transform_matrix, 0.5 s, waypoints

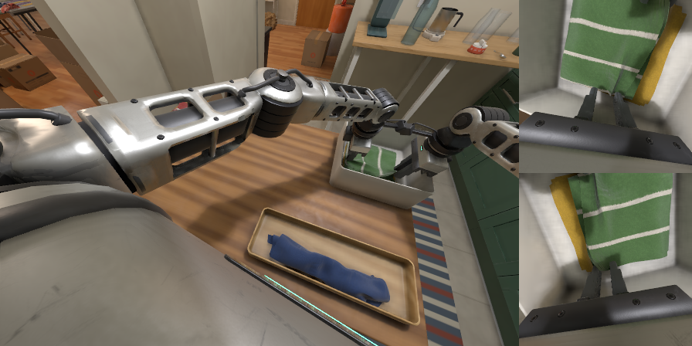R 596 -197 901, 7 12 -99, 99 11 8, 17. L 604 -48 904, 26 -7 -96, -96 -15 -25, 30. Base. Head 29 54. Camera 104 35 1340, 51 28 -81, 48 -88 0
right matrix: -0.120 0.990 0.071 0.596 0.987 0.111 0.117 -0.197 0.108 0.084 -0.991 0.901; gripper: 0.017
left matrix: 0.126 -0.957 0.263 0.604 -0.987 -0.148 -0.067 -0.048 0.103 -0.251 -0.962 0.904; gripper: 0.030
base: 0.000 0.000 0.000
head: 0.500 0.948

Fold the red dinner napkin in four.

right matrix: -0.120 0.990 0.068 0.579 0.987 0.112 0.113 -0.200 0.105 0.081 -0.991 0.914; gripper: 0.027
left matrix: 0.123 -0.964 0.235 0.592 -0.986 -0.145 -0.077 -0.051 0.108 -0.222 -0.969 0.921; gripper: 0.040
